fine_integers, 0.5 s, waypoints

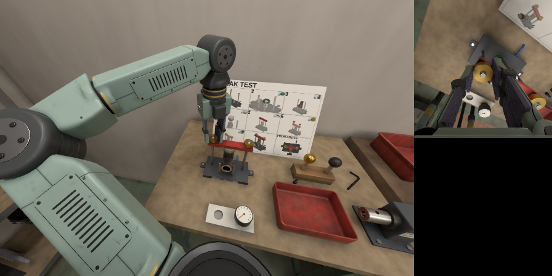R 606 71 167, 0 0 -100, 52 -85 0, 30. Base. Head 11 41. Camera 239 17 486, 74 15 -66, 20 -98 0
60590,7074,16697,30205,8553,14,2963,0,0,0,1996,7213

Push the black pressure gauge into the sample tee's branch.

60588,7071,16703,30120,8852,20,46,0,-7,0,1988,7213
